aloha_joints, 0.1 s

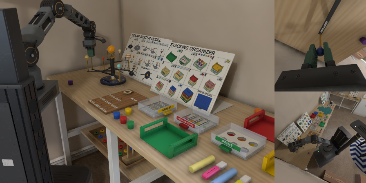R joints 20 46 72 0 62 72, 590 -196 909, 0 0 -100, -100 4 0, 19. Torso joints 469. Base. Camera -1048 -607 1285, 93 6 -37, 5 -100 -2
[0.354, 0.808, 1.254, 0.000, 1.078, 1.260, 0.20, 0.469, 0.000, 0.000, 0.000]

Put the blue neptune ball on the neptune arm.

[0.354, 0.811, 1.255, 0.001, 1.074, 1.260, 0.16, 0.469, 0.000, 0.000, 0.000]
